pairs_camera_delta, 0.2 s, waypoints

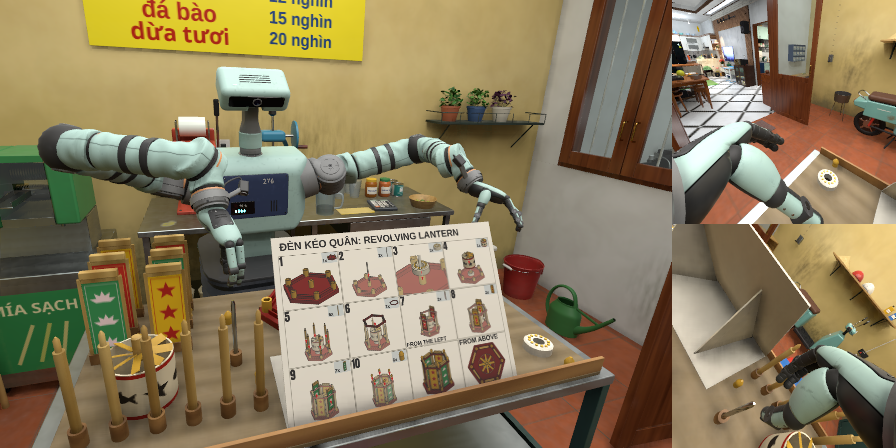R -182 86 686, -4 94 33, 54 30 -79, 34, tips 13 17 105, 18 62 106, 4 64 105. L 370 -1 908, -11 90 -43, -99 -8 10, 81, tips 13 10 103, 18 -89 104, 3 -90 105. Base. Camera 510, 3 -94 -33

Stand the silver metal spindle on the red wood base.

R: position x=-1 y=+18 z=+7 rotation rx=-0.1 ry=+0.3 rz=-0.2 grip=-5 thumb thumb_x=+1 thumb_y=+5 thumb_z=-2 index index_x=+0 index_y=-5 index_z=-1 middle middle_x=+0 middle_y=-3 middle_z=+0 | L: position x=+0 y=+0 z=+1 | base forward=+0 left=+0 turn_left=+0.0
